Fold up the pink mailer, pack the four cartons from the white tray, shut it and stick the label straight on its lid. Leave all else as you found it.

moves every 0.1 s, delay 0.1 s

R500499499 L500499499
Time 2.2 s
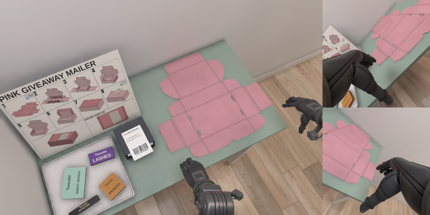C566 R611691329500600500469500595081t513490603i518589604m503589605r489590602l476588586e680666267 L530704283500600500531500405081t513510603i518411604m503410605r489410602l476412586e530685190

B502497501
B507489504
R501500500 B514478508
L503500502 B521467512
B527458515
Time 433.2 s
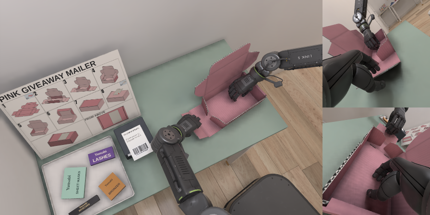C566 R583734370501600495409498459030t513518604i518560605m504559605r490561602l477562592e661651363 L531725330521596519431528433026t513480605i517442605m504441605r490441602l477439592e537668246

L518491512
Rm499502501 L515492509
Rt500501501 L509495505
hold
hold
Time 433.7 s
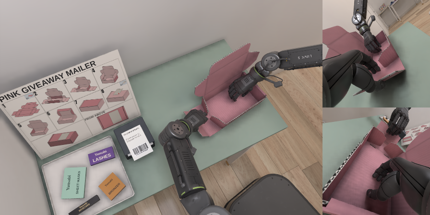C566 R583734370501600495409499459030t513518605i518560605m503560605r490561602l477562592e661651363 L537722334520596519431527433027t513481605i517442605m504441605r490441602l477439592e536667247

Rt500501500m500502500
hold
Rt500502500 Lt500499499
hold
L501500501t500498500
Rm501501501
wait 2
Rt499502500 Li500501500m500501500r500502500l500501500
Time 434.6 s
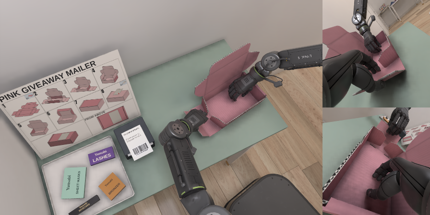C566 R583734370501600495409499459030t513518605i518560605m504561605r490561602l477562592e661651363 L537722335520596519431528433026t513480605i517442605m504441605r490441602l477439592e536667247

Lt500499500i500505500m500505500r500505500l500505500
Lr500505500
Li500506500m499505500r500505500l500505500
Rm500501501 Li500506500m499505500r500505500l500506500
Rt498502500 Li500506500m500505500r500505500l500506500
Li500506500m500505500r500506500l500506500
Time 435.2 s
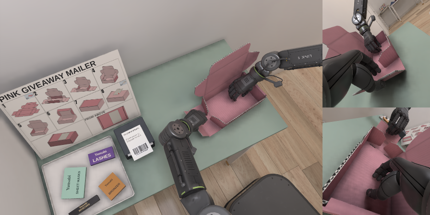C566 R583734370501600495409499459030t513518605i518560605m504560605r490561602l477562592e661651363 L537722335520596519431528433019t513480605i517449606m503447605r490448602l477446592e536667247

Li500506500m500505500r500506500l500506499
Rt498502499 Li500506500m500505500r500506500l500506499
Lm500505500r500505500
Lt500495499m500500499r500506500l501505500
Rt498503500m500501501 Lt501487497i500505498m500501499
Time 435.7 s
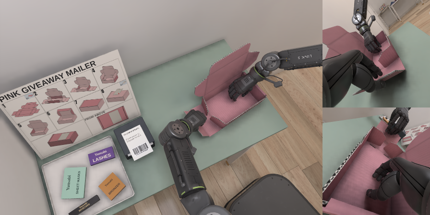C566 R583734370501600495409498459030t513518604i518560605m503560605r490561602l477562592e661651363 L537722335520596519431528433011t513480605i517457606m503455605r490457603l476455591e536667247

Lt502477493i499510495m501503498
Lt503471488i499513493m501506497r501504498
Rt498504500
Lt504474488i499512494m500505498r502508496l500501499
Lr501507496
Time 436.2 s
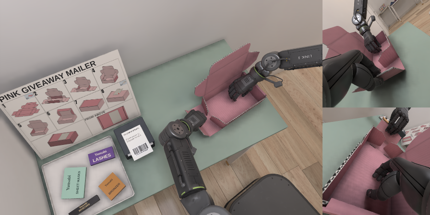C566 R583734370500600495409498459030t513518605i518560605m503560605r490561602l477562592e661651363 L537722335520596519431528433000t512472603i517462603m504459603r489458604l477458592e536667247

Rm500501500
hold
Li498511494
Lt504473488
L501495501503499497500
L501489501507499493500
L500486500511500489500
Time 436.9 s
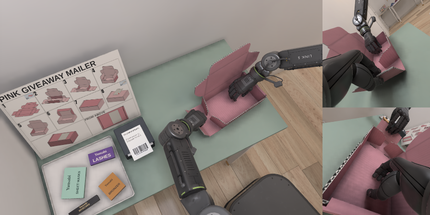C566 R583734370501600495409499459030t513518605i518560605m503561605r490561602l477562592e661651363 L538721335522595521431530434000t512472604i518463603m504460603r489459603l477458591e536667247

Rt498503499 L499487499513500486500
L501488500511500487500
Rm500500501 L504489502507499492500
L507488504504499496500m500503498l501502500
Rt499503500 L508488505503499497500
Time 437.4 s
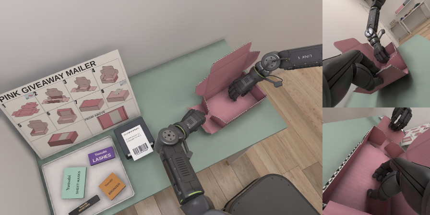C566 R583734370500600495409498459028t512519604i518559605m503560604r490561602l477562592e661651363 L539716335537586535437550440000t512472604i518463603m504460603r488459603l477456592e538671245

Rm500502502 L510488507501499499500l502504499
Rt500501500 L512488509499499501500l502506498
Ri499503501 L514488510497499503500i498510495
Rt501500500m500504503 L515489511496499503500m500502499
Rt501498500m500505503 L516490511496499503500r502506497l501507497e496491504
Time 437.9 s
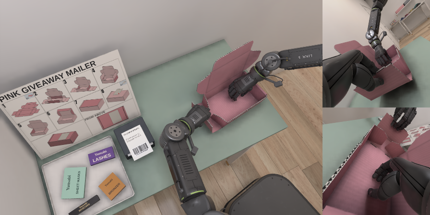C566 R583733370499600494409497459024t511521604i518558604m503558604r490561602l477562592e662651363 L543712338535587534437549440000t512474604i518464603m504460603r489459603l477454593e537670245

Ri499505501m500506503 L516490512497499504500i498508496r502505498e497492504
L518491513496499506500t506469487r501504498e496490508
Ri499507502m500507503 L521493515494499508500i498507496m500499500r501503499e497488510
Rm500507503 L522497515491499509500t506468486m501503498l499502499e498486514
Rt500498501i501499500 L521499514490499510500t506469486r501504498e499486518
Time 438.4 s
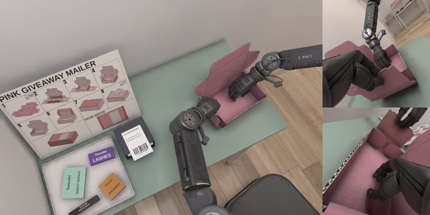C566 R583734370500600494409497459029t512520604i517563606m503559605r490561602l477562592e662651363 L550709343527593526433538436000t512475604i518465603m503460603r489459603l478457592e536665247

Ri501497499 L521500514489499510500e501486521
Rt501497501i501496499m500506502 L521501514489499510500e502486523
Ri500498500 L519503513489499510500l498503499e503486524
Rt501496501m500507502 L515506511489499510500t507469486i497509496e505489523
L513509509489499509500e506490523
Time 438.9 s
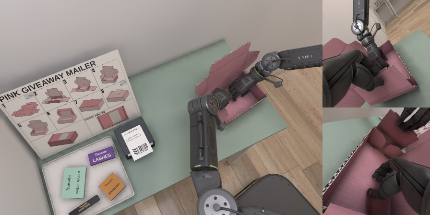C566 R583734370500600495409498459027t512520604i518560605m503559605r490561602l477562592e661651363 L558708348511599512428516432001t512476604i519463603m505461603r489459603l478455592e536658256

Rt501495501 L512510509490499509500e507490523
L509510507492499507500
Rt501494501m500507502
Rm500508502
hold
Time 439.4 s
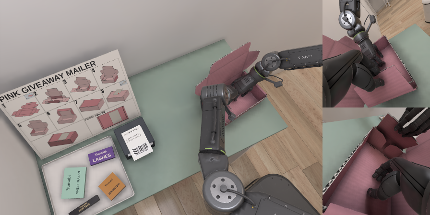C566 R583734370500600495409498459027t512521604i518560606m503560605r490561602l477562592e661651363 L561710351499600500427499431002t512476604i518462604m505461603r489459603l478455592e538653265

Rt501493501 L500504500t508468486i497512494r501504498l497503499
hold
Rt502492501 L502503502
L505501504
L506501504
hold
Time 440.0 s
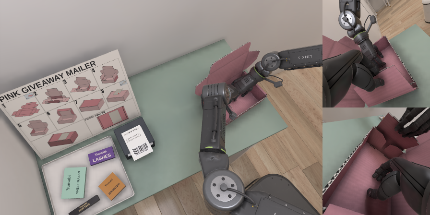C566 R583734370500600495409498459028t513519604i518560606m503560605r490561602l477562592e661651363 L562710352499600499428499431002t512476604i518462604m505460603r489459603l478455592e538653265

Rt501492502
L500503500t509468486
Rt501492501
hold
Rm500504501 L500505500t508473489i498510495r501503498l499502500
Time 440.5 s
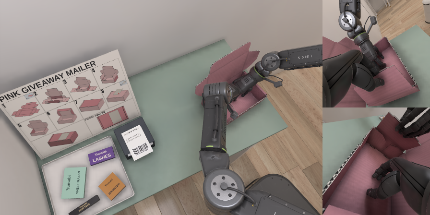C566 R583734370500600495409498459030t513519605i518560606m503563606r490561602l477562592e661651363 L563709352499600500427499431002t512476604i518462604m505460603r489459603l477455592e538653266

L500502500t503488497i499504498m500501499r500501499l499501500
Rm500503501 L500498499t500501500i500499500m500499500r500499500l500499500
L500494499t500501500m500499500l500498500
Rm500502501 L500489500t500502500i500499501m500499500r500499500
Rt501493500 L501479500t501501500i500498501m500498500r500498500l499497500
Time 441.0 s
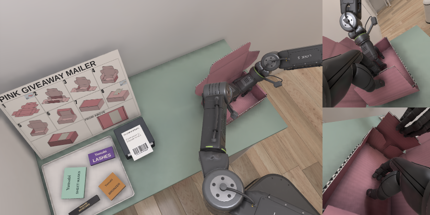C566 R583734370500600495409498459030t513518605i518560606m504562606r490561602l477562592e661651363 L563708352500600500428500431006t512478605i518461604m505459603r489457603l478454592e538653265

Rm500502501 L500469499t501503499i500495501m500495500r500495500l499495499
Rm500501501 L488474491503501497500t501507500i500485501m500487502r500487499l500489500
Rm500501501 L473488480506503494500t500511500i500481501m500486502r500484499l499485500
Rt500494501 L461502471508504490500t500513500i500481500m499485501r500482499l499486501e489512465
Rm500500501 L457509468509504489500t500515500i500479500m499484501r500482500l499482499e491514465
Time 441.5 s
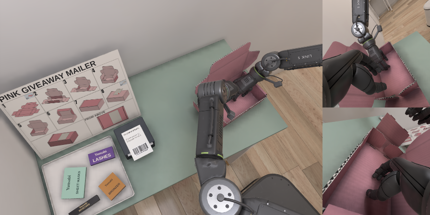C566 R583734370500600495409498459032t513517604i518560606m504563606r490561602l477562592e661651363 L557700348504600504427506432030t513487604i518444606m505445605r489442602l477440592e535650260

Rm500499501 L457510468509503489500t500510500i500484499m499483500r500487500l500486499
Rt500495501 L458510469509503490500t500504500m499487500r500491500
Rt500496500m500499500 L458508470509503490500t500499500
L459508471508504490500t500498500l501500500
Rt500497500 L470505479506503492500t500498500
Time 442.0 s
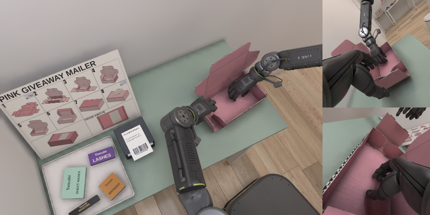C566 R583734370500600495409498459032t513517604i518560606m503562606r490561602l477562592e661651363 L538703334521596518426528438059t512498604i518426605m503425605r489425602l476423591e533657246

L485503489
L497500497501500499500
Rt499498501m500498500
hold
Rt499498501m500497500 L501501500
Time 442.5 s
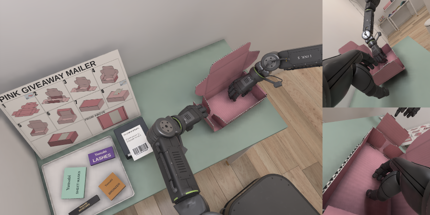C566 R583734370500600495409498459031t513517604i518560606m503562605r490561602l477562592e661651363 L532704330527594522427535441058t512496604i518425605m503425605r489425602l477423591e533659244

Rt500498501 L498510498500500500500
L496522496501500499500
L496527496501500498500
L499524498
L500520500e505507508
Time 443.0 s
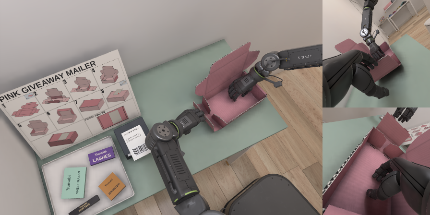C566 R583734370501600495409499459029t513518605i518560606m503559605r490561602l477562592e661651363 L531711329529593523427536442058t512496604i518425605m503425605r489425602l477423591e534662245

Rt499498500 L502518501501500499500e504505509
L507514504502500498500e504505508
Rm500501500 L512509508503499497500e505508506
L517505511503500497500
L519503513503500496500
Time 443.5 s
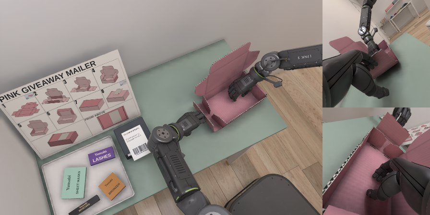C566 R583734370501600495409499459029t513518604i518560606m503559605r490561602l477562592e661651363 L533718331531592525429540442058t512496604i518425605m503425605r489425602l477423591e536666247

Rt499499501 L521501513503500496500
Rm500501501 L523499515503500496500
L524499516504500496500
L524499516504500496500
Rt499498500 L524500517504500495500
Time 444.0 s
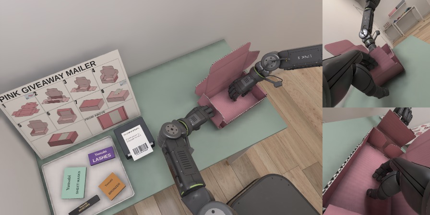C566 R583734370501600495409499459029t513518605i518560606m503560605r490561602l477562592e661651363 L543718337537588530431547445058t512496604i518426605m503425605r489425602l477423591e538669250

L525501517503500495500i500499501
L523504516503500496500
L521505514e506506509
Rt499499500m500502501 L518506512502499499500i499499500e505504508
L517506511
